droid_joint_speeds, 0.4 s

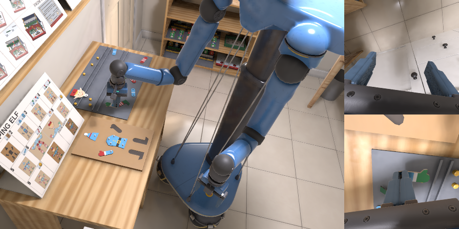R joints 13 11 104 0 -113 106, 487 -313 64, 4 -1 -100, 87 -49 4, 4. L joints 15 -1 117 0 -114 0, 407 303 53, 3 1 -100, -26 97 0, 94. Torso joints 679. Base. Camera 964 578 1120, -47 -49 -74, -80 58 13

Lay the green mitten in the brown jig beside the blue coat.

[-0.52, 0.19, -0.30, -0.02, 0.03, 1.42, 1.00, 0.00, 0.00, 0.00, 0.00, 0.00, 0.00, 0.00, 0.000, 0.000, 0.000, 0.000]
